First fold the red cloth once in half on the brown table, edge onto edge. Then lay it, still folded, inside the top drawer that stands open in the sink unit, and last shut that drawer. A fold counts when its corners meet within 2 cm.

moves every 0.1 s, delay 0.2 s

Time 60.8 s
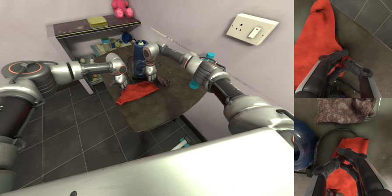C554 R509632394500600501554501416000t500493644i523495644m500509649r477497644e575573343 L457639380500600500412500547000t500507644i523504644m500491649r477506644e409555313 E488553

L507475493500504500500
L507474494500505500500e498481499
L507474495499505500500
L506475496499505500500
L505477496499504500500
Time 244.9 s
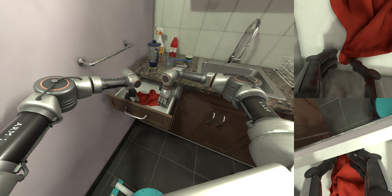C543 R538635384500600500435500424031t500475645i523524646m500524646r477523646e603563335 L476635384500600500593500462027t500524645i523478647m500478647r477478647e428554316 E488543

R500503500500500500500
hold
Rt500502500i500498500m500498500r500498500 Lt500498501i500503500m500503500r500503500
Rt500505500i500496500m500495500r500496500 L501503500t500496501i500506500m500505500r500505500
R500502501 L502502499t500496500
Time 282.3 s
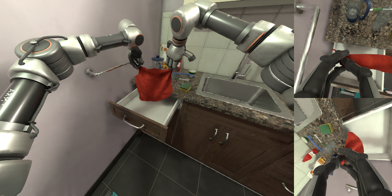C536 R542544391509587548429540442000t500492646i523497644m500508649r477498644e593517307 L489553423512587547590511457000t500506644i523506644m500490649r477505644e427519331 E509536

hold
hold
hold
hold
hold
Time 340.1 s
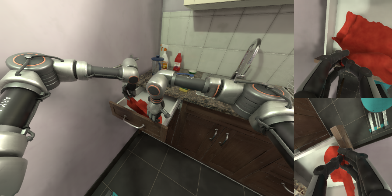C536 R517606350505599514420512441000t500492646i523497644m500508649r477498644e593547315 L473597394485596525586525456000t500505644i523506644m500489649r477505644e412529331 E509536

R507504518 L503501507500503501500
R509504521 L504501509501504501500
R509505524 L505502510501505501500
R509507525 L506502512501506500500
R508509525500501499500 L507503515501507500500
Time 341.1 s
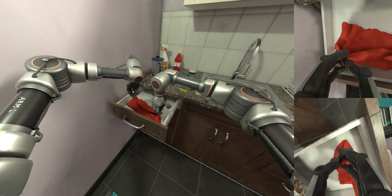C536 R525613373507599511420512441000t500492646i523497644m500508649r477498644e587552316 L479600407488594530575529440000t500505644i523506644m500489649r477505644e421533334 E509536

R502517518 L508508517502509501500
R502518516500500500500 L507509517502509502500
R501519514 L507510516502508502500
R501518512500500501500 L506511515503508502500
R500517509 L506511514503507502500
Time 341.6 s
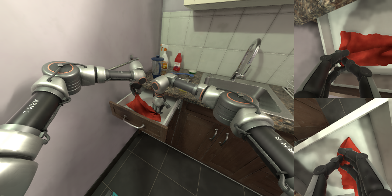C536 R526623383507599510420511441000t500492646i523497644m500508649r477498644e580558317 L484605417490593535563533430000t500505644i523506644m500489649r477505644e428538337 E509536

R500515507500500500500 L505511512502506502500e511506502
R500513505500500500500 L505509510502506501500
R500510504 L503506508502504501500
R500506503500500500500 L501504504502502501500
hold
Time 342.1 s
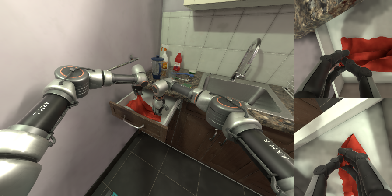C536 R526631386506599509420510441000t500492646i523497644m500508649r477498644e575562317 L486610423492592539554537424000t500505644i523506644m500489649r477505644e433542338 E509536

hold
hold
hold
hold
hold
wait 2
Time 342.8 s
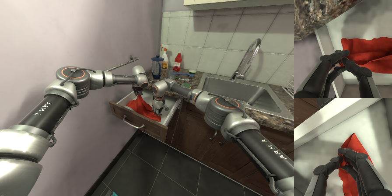C536 R526632387506599509420510441000t500492646i523497644m500509649r477498644e574563317 L486611423492591540553538424000t500505644i523506644m500489649r477505644e433543338 E509536

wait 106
R500502500501500501500
R500504501502500501500
R501507502503500501500
R500509502503500501500
R500508501
R500506500501500500500
hold
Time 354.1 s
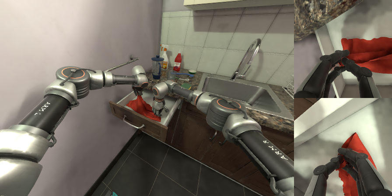C536 R526634388504599513420511441000t500492646i523497644m500509649r477498644e576565317 L486611423492591540553538424000t500505644i523506644m500489649r477505644e433543338 E509536

hold
hold
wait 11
R501501502500500499500
R502501504
R503502507501500498500
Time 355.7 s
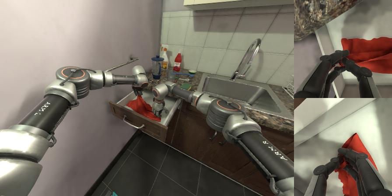C536 R526636388505599514420512441000t500492646i523497644m500509649r477498644e576565317 L486611423492591540553538424000t500505644i523506644m500489649r477505644e433543338 E509536

R504502510
R506502512502500498500
R506502514503500498500
R507502515504500497500
R507502516504500497500
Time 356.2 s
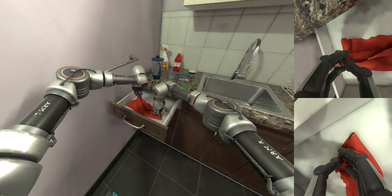C536 R528636393507599516420515441000t500492646i523497644m500509649r477498644e573565317 L486611423492591540553538424000t500505644i523506644m500489649r477505644e433543338 E509536

R507502515503500498500
R507502514503500498500
R505502512503500498500
R504502510503500499500
R503502506
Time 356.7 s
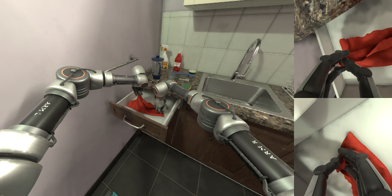C536 R532636401511597521421522442000t500492646i523497644m500509649r477498644e566565317 L486611423492591540553538424000t500505644i523506644m500489649r477505644e433543338 E509536

hold
hold
hold
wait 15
R501495499 L499498499499500500500
R502487496499500500500 L498496497499499500500
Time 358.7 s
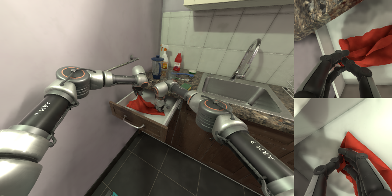C536 R533636402512597523421523443000t500492646i523497644m500509649r477498644e566565317 L486611423492591540553538424000t500505644i523506644m500489649r477505644e433543338 E509536

R503479494498500501500 L497494495499498500500
R502474492498500501500 L496492493499498500500
R503472490497500501500 L496491492499498500500
R502471488497500502500 L495491492498497500500
R501472486497501502500 L496492491498497500500
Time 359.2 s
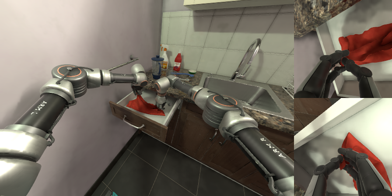C536 R534626399511597521421521442000t500492646i523497644m500509649r477498644e571561318 L485608421491592538555537425000t500505644i523506644m500489649r477505644e431541338 E509536

R501473483496500502500 L497492490499497500500
R499473480495500502500 L496493489498497500500
R499474478495500501500 L496493489498497500500
R498476478496500501500 L496494489498497500500
R497478477495500502500 L496494488498496500500e494492497
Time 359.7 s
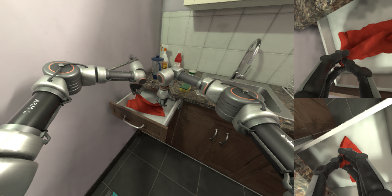C536 R534611390507599515420515441000t500492646i523497644m500509649r477498644e581552317 L483603415489593535559535427000t500505644i523506644m500489649r477505644e427537336 E509536

R496481476495500502500 L496494488498496500500e494490496
R494486475495500503500 L497495487498497500500
R492492475494500503500 L498496486498497500500
R490496475494500503500 L498497486498496500500
R490501476494500503500 L497499487498496500500
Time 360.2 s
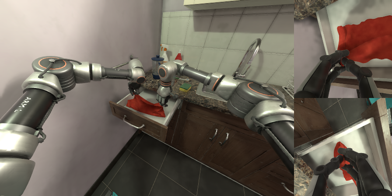C536 R531600375503600506420506440000t500492645i523497644m500509649r477498644e590547315 L481600407487594531564532431000t500505644i523506644m500489649r477505644e423532335 E509536

R490504478494499503500 L498500487498497500500
R490508480494498503500 L499501489498498500500
R491512483495497503500 L499502491499498501500
R492515487495497503500 L499503493499498501500
R493515490495497503500 L499503494499498500500
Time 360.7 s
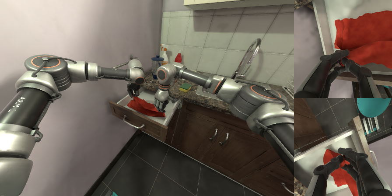C536 R526603364498600497421497438000t500492645i523497644m500509649r477498644e592549315 L480600401485595528568531433000t500505644i523506644m500489649r477505644e420531334 E509536

R494516494495496503500 L499503495
R496516498496496503500 L500503497
R499517501496497503500 L500503498
R500515503497498503500 L500503499
R500513503498498502500 L500503500
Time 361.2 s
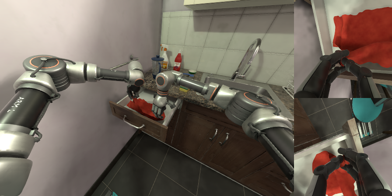C536 R523612360493599488426487434000t500493645i523497644m500509649r477498644e592557315 L479602399484595527569530434000t500505644i523506644m500489649r477505644e419532334 E509536

R500510503499498501500
R500506502499499501500
hold
hold
hold
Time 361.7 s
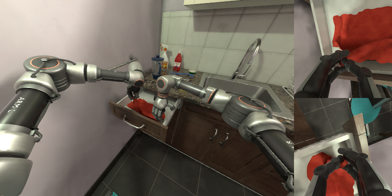C536 R523616362491598485428483432000t500493645i523497644m500509649r477498644e591560315 L479602398484595527569530434000t500505644i523506644m500489649r477505644e419532334 E509536

hold
hold
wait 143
R500496499501503499500 L498499500
R500492498501506498500 L495498500
R500488496501508498500 L492497499
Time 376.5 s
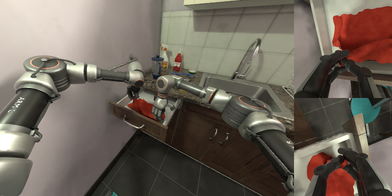C536 R523616361491598485428483433000t500493645i523497644m500509649r477498644e591560315 L479602398484595527569530434000t500505644i523506644m500489649r477505644e419532334 E509536

R500486496501510498500 L491496499499500500500
R500486496501512497500 L490496499e494494497
R501487496500513497500 L490496500
R501491497500513498500 L492498500500500501500
R501496499499513498500 L494500499
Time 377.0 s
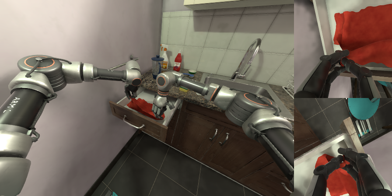C536 R523610360493599489416488447000t500493645i523497644m500509649r477498644e593555315 L475600398484595526569530434000t500505644i523506644m500489649r477505644e415530332 E509536

R501503501498513499500 L496501500
R501508503497512499500 L498502500
R502511504497512500500 L499503500499500500500
R501512503497511500500 L500503500
R502511503498509500500 L501503500
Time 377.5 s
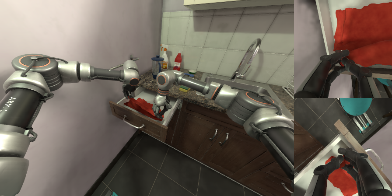C536 R524610360493599487405489469000t500493645i523497644m500509649r477498644e592556315 L472601398483595526569530434000t500505644i523506644m500489649r477505644e414531332 E509536

R501509502498507500500
R500505501499504500500 L500501499
hold
hold
hold
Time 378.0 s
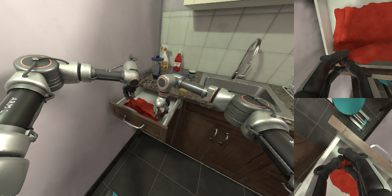C536 R524615361491598485402488482000t500493645i523497644m500509649r477498644e592559315 L472602398483595525569530434000t500505644i523506644m500489649r477505644e414531332 E509536

hold
hold
hold
hold
hold
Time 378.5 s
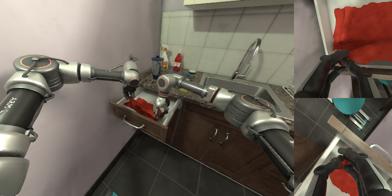C536 R524614361491599485402488482000t500493645i523497644m500509649r477498644e592559315 L472602398483595526569530434000t500505644i523506644m500489649r477505644e414531332 E509536

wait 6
R501499501 L500500501
R502497506501500499500 L501499505501501500500
R503495511503500498500 L503499510502503501500
R504493516504500498500 L505499514502505501500
R506493521505500497500 L506498517502507501500
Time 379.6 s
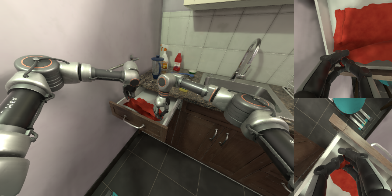C536 R525613363492599487402490482000t500493645i523497644m500509649r477498644e591557315 L473602400484595527567531433000t500505644i523506644m500489649r477505644e415531333 E509536

R506495524506500496500 L506499519502507502500
R505498525506499496500 L505501520503507502500
R504501526507498496500 L506503520503508502500
R504505526507498497500 L505504520502508502500
R504508525507498497500 L506504519502508502500e513504503
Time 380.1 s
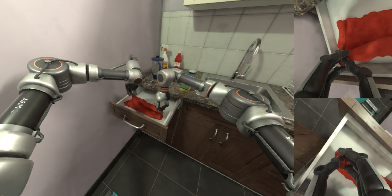C536 R528611377499600497402498480000t500493645i523497644m500509649r477498644e584554317 L476602410484593533557535426000t500505644i523506644m500489649r477505644e421534335 E509536

R503511524506498497500 L506506518503507502500e513503503
R502513522506497497500 L506506517503507502500
R501515520506497497500 L505507515502507502500
R501517519506497497500 L506508514502507502500
R500518517505497498500 L506508513502507502500
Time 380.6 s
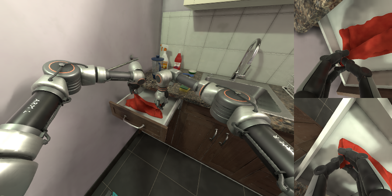C536 R530617389504600508403506475000t500493645i523497644m500509649r477498644e576556318 L479605420486591538545540420000t500505644i523506644m500489649r477505644e429538337 E509536

R500518514504497498500 L506507512502507503500
R499519511504497499500 L506507510502507503500
R499518508504497499500 L505508509501506503500t500490495
R500516506504498499500 L506507508501506502500
R500514504503498499500 L505506506502505502500
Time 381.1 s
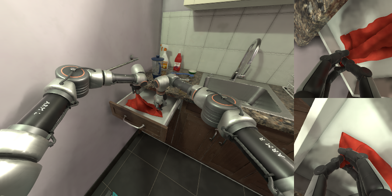C536 R530626396506599514405510471000t500493645i523497644m500509649r477498644e570560318 L482609426486590542533544416000t500505644i523506644m500489649r477505644e434541338 E509536

R499511503 L503505504501504502500
R499506502 L502503502
L501500501
L500499500501500500500
hold
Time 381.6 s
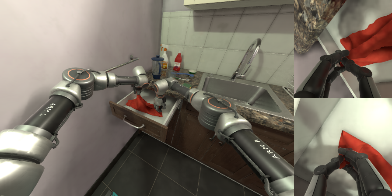C536 R529632398507598518406512469000t500493645i523497644m500509649r477498644e568563317 L484611428486589543526545415000t500505644i523506644m500489649r477505644e437544338 E509536

hold
hold
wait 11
R498500497500499500500
R497501493499499500500
R496502490498499500500
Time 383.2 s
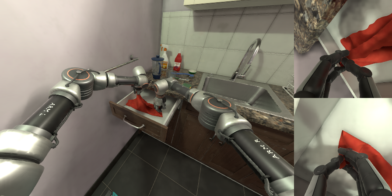C536 R529632398507598518406512469000t500493645i523497644m500509649r477498644e568563317 L484611428486589544526546415000t500505644i523506644m500489649r477505644e437544338 E509536

R494503488497498500500
R494504487497498500500
R494505488497499500500
R496506492
R497506495
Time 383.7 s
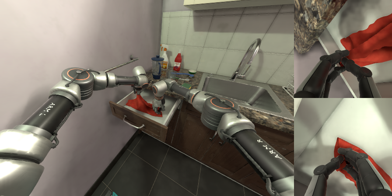C536 R526633392506599514407511466000t500493645i523497644m500509649r477498644e571564317 L484611428486589544526546415000t500505644i523506644m500489649r477505644e437544338 E509536

R499506498499500501500
R500504500
R500502500
hold
L500501501
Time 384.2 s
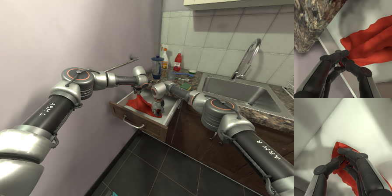C536 R525636390505599512407509466000t500493645i523497644m500509649r477498644e571565317 L484611429486589544526546415000t500505644i523506644m500489649r477505644e437544338 E509536

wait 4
R502502503501500499500
R505502506
R509502509502499499500
R511502512503499499500
R512502514503500499500
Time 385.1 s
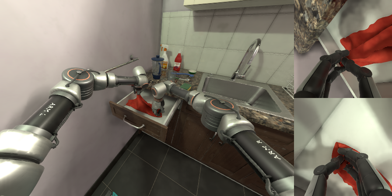C536 R526636391506599513407510466000t500493645i523497644m500509649r477498644e571565318 L484611429486589544526546415000t500505644i523506644m500489649r477505644e437544339 E509536

R511502513503500499500
R509502511503500499500
R508502508502500499500
hold
R502502502
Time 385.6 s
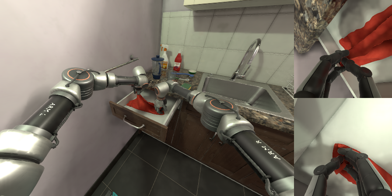C536 R532636398507598519407513466000t500493645i523497644m500509649r477498644e571565317 L484611429486589544526546415000t500505644i523506644m500489649r477505644e437544339 E509536

hold
hold
hold
hold
hold
hold
hold
hold
hold
hold
hold
hold
hold
hold
hold
hold
hold
hold
hold
hold
hold
hold
hold
hold
hold
hold
hold
hold
hold
hold
hold
hold
hold
hold
hold
hold
hold
hold
hold
hold
hold
hold
hold
hold
hold
hold
hold
hold
hold
hold
hold
hold
hold
hold
hold
hold
hold
hold
hold
hold
hold
hold
hold
hold
hold
hold
hold
hold
hold
hold
hold
hold
hold
hold
hold
hold
hold
hold
Rt500512494
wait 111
R502495498500501500500 L500498497499499499500
R502487495499503500500 L500495493499497499500
R503479492499504501500 L500492490499496499500
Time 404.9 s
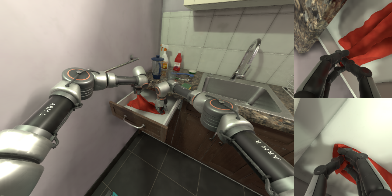C536 R532636399507598519407514466000t500494645i523497644m500510649r477498644e571565317 L484611429486589544526546415000t500505644i523506644m500489649r477505644e437544339 E509536

R503475490498505501500 L499490487498495498500
R503472489498506502500 L498490486498495498500
R503472487497506502500 L498490485498495498500e491487497
R502471485497507502500 L498490485498495498500
R500472483497507502500 L497490485498494498500
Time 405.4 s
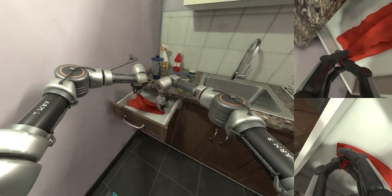C536 R534623393507598516404511474000t500494645i523497644m500510650r477498644e580557317 L483606422486590541535543417000t500505644i523506644m500489649r477505644e432539337 E509536

R499472482496508502500 L496491484498494499500
R498473480496508502500 L496491484498495499500
R498474479496509502500 L495492484498495499500
R497476479496509502500 L495492484498494499500
R496481479495509502500 L494493484497494499500
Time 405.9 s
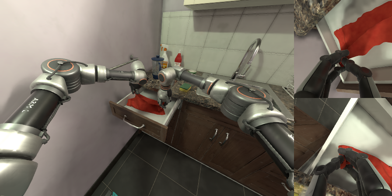C536 R534608383505599510401506488000t500494645i523497644m500510650r477498644e588549316 L481601413485592537544540419000t500505644i523506644m500489649r477505644e426534335 E509536

R495488479495509502500 L494494484497494498500
R494496479495510502500 L494496484498494499500e491491496
R493504478495510502500 L494497484498494499500
R492510479494510501500 L494498484497494499500
R492513481494510501500 L494500485497494499500
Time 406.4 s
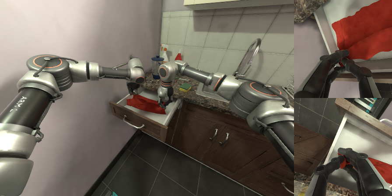C536 R531601371502600502400502505000t500494645i523497644m500510650r477498644e592547315 L478598404483593532554536424000t500505644i523506644m500489649r477505644e420530333 E509536

R492515483495510500500 L494502487498494499500
R492516485495510499500 L494503488498495500500
R493516489495510498500 L495504491499496500500
R494517493496510498500 L496506493499496500500
R495517498497508498500 L497507496499497500500
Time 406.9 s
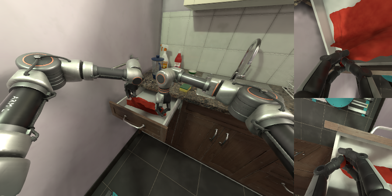C536 R527608362502600493403503522000t500494644i523497644m500510650r477498644e592551315 L475598397482595527562532428000t500505644i523506644m500489649r477505644e417529332 E509536

R496515502497507498500 L498507498500498499500
R497514504497506497500 L498506499
R499513505498506497500 L498505499500499500500
R499511505499505498500 L499505500
R500508504499503498500 L500504500500499500500
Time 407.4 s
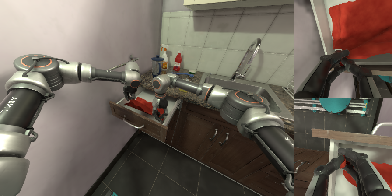C536 R525617361505599485408510537000t500495644i523497644m500510650r477498644e585557317 L474602395481595525565531431000t500505644i523506644m500489649r477505644e415531332 E509536

hold
R500502500
R500501500
hold
hold
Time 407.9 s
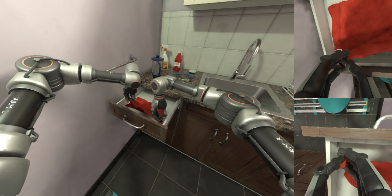C536 R525620363507598484410513541000t500495644i523497644m500510650r477498644e583558317 L473603395481595525566531432000t500505644i523506644m500489649r477505644e415532332 E509536

hold
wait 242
R503499505501501501500 L500501501
R506499510
R509499513502500501500 L500502501
R509500516503499501500 L499503501
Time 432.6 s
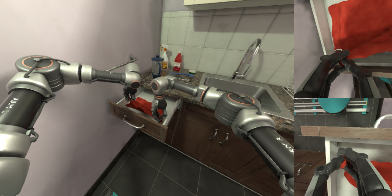C536 R526620364506599485410512542000t500495644i523497644m500511650r477498644e583558317 L473603395481595525566531432000t500505644i523506644m500489649r477505644e415532332 E509536

R510500519504498501500 L499503501
R510501520505497501500 L500503501
R509503520506496501500 L501503501
R507506521506495501500 L501503501
R505508521506493500500 L502504501e503499500
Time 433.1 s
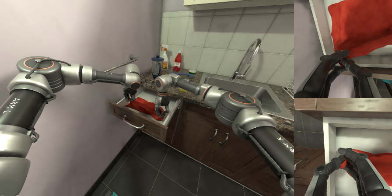C536 R531620374504600491408507539000t500495644i523497644m500511650r477498644e583557317 L473605395481595525566531432000t500505644i523506644m500489649r477505644e415533333 E509536

R504509520507492500500 L502504501
R503510519507492500500 L503502501
R503511519506492500500 L503502501
R501512518506491499500 L503502501
R500512516506491499500 L502502501
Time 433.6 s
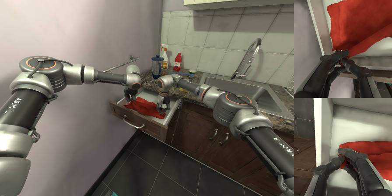C536 R533625385504600503404503527000t500495644i523497644m500511650r477498644e579559317 L474606396481595525566531432000t500505644i523506644m500489649r477505644e417533333 E509536

R500511514505492499500 L502502500
R500510513505492498500 L502502500
R499509511505493498500 L502501500
R499507508503495499500 L502501501
R500504505502497500500
